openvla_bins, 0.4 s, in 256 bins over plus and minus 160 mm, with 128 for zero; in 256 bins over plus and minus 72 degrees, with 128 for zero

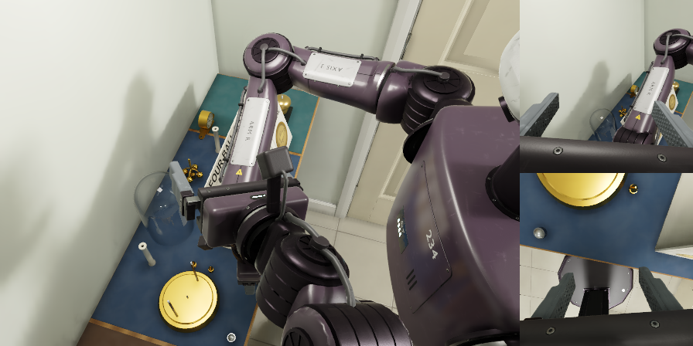R -23 225 933, 0 57 82, -1 -82 57, 75. L -46 -6 521, -40 -49 78, 91 -11 40, 110. Base. Camera 1017, 0 -57 -82

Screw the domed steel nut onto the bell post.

103 195 109 129 129 128 174 128 129 128 128 128 128 255 128 128 128
